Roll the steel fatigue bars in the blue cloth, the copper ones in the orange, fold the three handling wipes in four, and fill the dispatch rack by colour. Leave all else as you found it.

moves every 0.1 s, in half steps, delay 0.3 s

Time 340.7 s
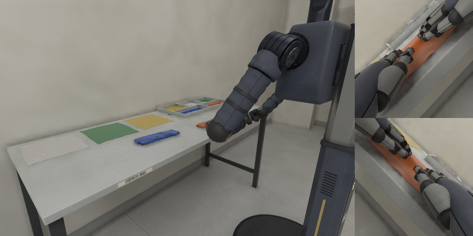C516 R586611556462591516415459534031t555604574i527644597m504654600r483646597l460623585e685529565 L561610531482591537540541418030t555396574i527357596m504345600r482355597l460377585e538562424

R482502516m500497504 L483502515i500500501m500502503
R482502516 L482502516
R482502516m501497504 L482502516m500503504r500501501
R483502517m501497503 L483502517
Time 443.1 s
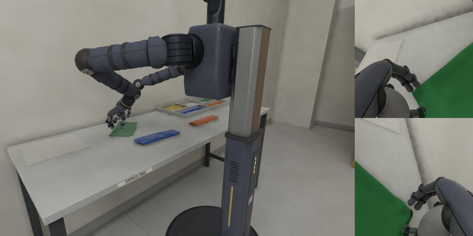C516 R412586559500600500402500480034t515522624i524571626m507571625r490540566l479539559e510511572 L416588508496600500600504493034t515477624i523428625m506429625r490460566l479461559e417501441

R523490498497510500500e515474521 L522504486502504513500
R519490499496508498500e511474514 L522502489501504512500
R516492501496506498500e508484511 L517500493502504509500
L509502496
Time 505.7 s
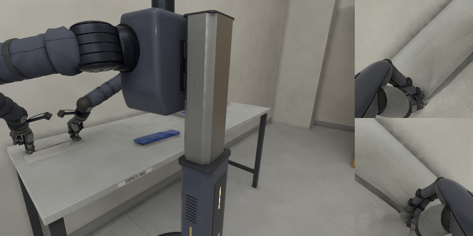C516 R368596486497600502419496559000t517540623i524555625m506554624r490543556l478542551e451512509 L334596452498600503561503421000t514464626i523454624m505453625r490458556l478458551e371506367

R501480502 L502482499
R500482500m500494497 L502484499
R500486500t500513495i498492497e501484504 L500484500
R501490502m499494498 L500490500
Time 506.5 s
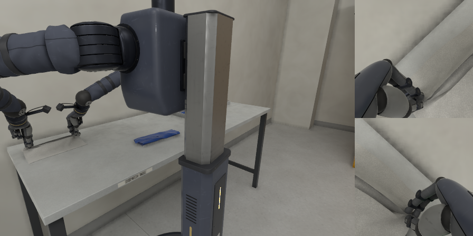C516 R368589486497600502419496559000t516539623i523553625m506553624r490543556l478542551e451507511 L334589452498600503561503421000t514464626i523455624m505453625r490457556l478458551e370501365

hold
hold
R503502500
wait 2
R501498502 L502498499
R503486500 L502488499
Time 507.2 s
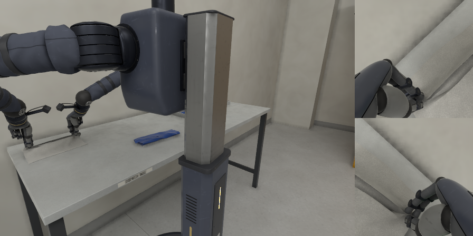C516 R368589486497600502419496559000t516539623i523553625m506553624r490543556l478542551e451507511 L334589452498600503561503421000t514464626i523455624m505453625r490457556l478458551e370501365

R504474499 L503476500
R506468501 L504466499
R508464501501498502500 L507462500501498502500
R508460501 L509460498
R510462500e504468512 L509460498
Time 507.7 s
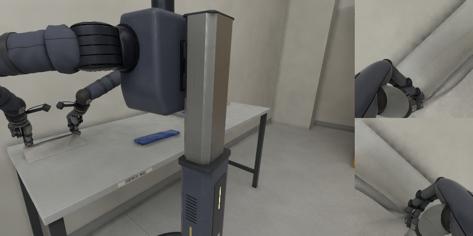C516 R368587486497600502419496559000t516539623i523553625m506553624r490543556l478542551e451506512 L334587452498600503561504421000t514464626i523455624m505453625r490457556l478458551e370500364

R508464501500498500500e507470512 L512464499
R508468504e507480512 L513468498501498502500
R509472506501496502500e511480514 L516472498501494502500e500490487
R513474508501492502500 L524476499501492502500e501490492
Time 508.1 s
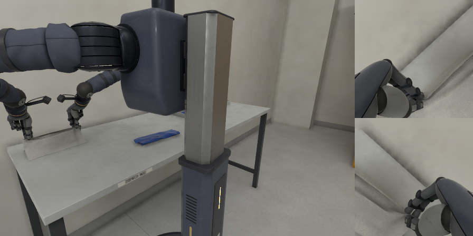C516 R370578486496600503419495559000t516539623i523553625m506553624r490543556l478542551e453500515 L336578451497600504562505422000t514464626i523455624m505453625r490457556l478458551e371496360

R514472512502488503500 L533474501501490502500e504492485
R519478516502486503500 L540478500501486502500e502500486
R519478519502482503500 L544476500502482503500
R521480519502480503500 L550478500502480503500
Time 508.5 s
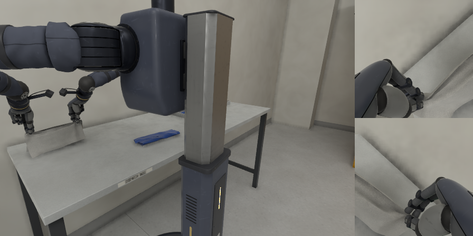C516 R372572487495600503417494555000t516539623i523553625m506553624r490543556l478542551e455495519 L340572451496600505565506424000t514464626i523455624m505453625r490457556l478458551e371493357

R523478521501478504500 L551478502502480503500
R527484523501478504500 L554486502502478503500
R525488524501478504500 L555490504502478503500
R524494522501480502500e539482529 L556494506501480502500
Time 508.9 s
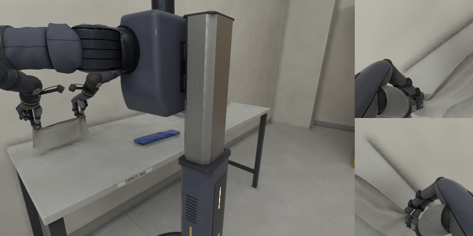C516 R376567491492600504411491544000t516539623i523553625m506553624r490543556l478542551e461492526 L349567451493600506574509433000t514464626i523455624m505453625r490457556l478458551e372494355

R525498521501480502500 L555496507501480502500
R525500521500480503500 L556500508501480502500
R528502521500478503500 L560502510501480502500
R528500524500478503500 L565500514500478503500
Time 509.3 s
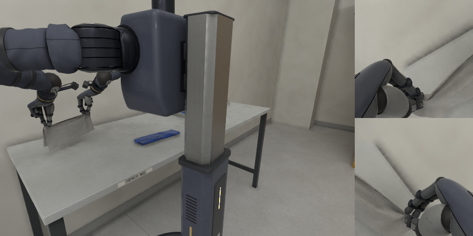C516 R381564496488599504405488529000t516539623i523553625m506553624r490543556l478542551e470489533 L361564452490599507583512446000t514463626i523455624m505453625r490457556l478458551e371495359

R529500523500478503500 L568500514500476503500
R529500523498476501500 L571500515500476503500e503518585
R531500522500476500500 L571500515500476503500e507520587
R531498522501476502500 L572500517498478501500e513522588
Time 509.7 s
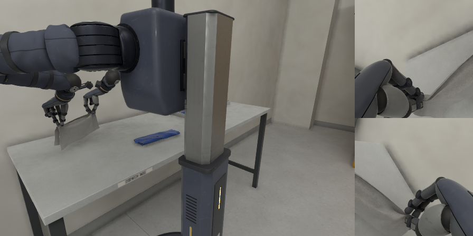C516 R387564500486599502402486513000t516539623i523553625m506553624r490543556l478542551e479488538 L374564454487599506591514460000t514463625i523455624m505453625r490457556l478458551e370499370

R531500522500478503500 L569500516498478501500e518518589
R530500520498478501500 L565500517498478501500e522504591
R527500517500480500500 L559500516498480501500e527496587
R522498516501482502500 L553500515501482502500e528490579
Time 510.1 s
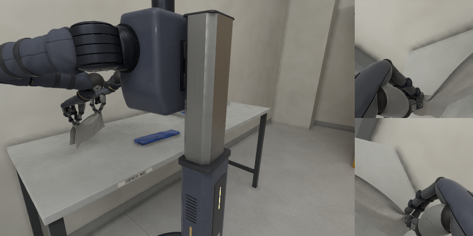C516 R393564505485599499401485496000t516539623i523553625m506553624r490543556l478542551e488484542 L389564458485599504596516477000t514463625i523455624m505453625r490457556l478458551e371504388

R520500513498484501500 L548500512500484500500e528476571
R517500513498488501500 L540500510498488501500e526470563
R509500508500492500500 L524500505498492501500e519482539
L508500501
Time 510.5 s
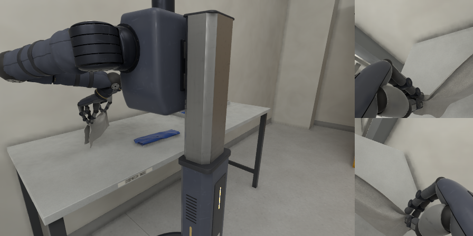C516 R399564509483599497403483481000t516539623i523553625m506553624r490543556l478542551e492478543 L402564461483599502598517492000t514463625i523455624m505453625r490457556l478458551e377504407

R500500500
hold
hold
hold
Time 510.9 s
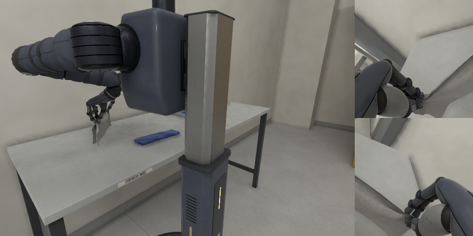C516 R402564511483598495405482475000t516539623i523553625m506553624r490543556l478542551e492474542 L408564463482598500598518498000t514463625i523455624m505453625r490457556l478458551e381500416

hold
hold
hold
hold
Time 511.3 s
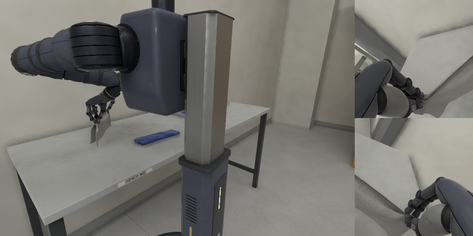C516 R402565511483598495405483475000t516539623i523553625m506553624r490543556l478542551e492473542 L408564463483598500598517498000t514463625i523455624m505453625r490457556l478458551e380500415

hold
hold
hold
hold
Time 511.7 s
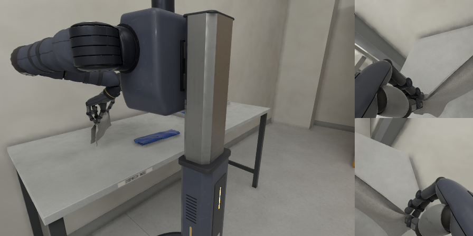C516 R402565511483599495405483475000t516539623i523553625m506553624r490543556l478542551e492473542 L408564462483599500598517498000t514463625i523455624m505453625r490457556l478458551e380500415

hold
R492504499 L493506498
R483510497 L483512497
R478516497502500499500 L476516495500500497500
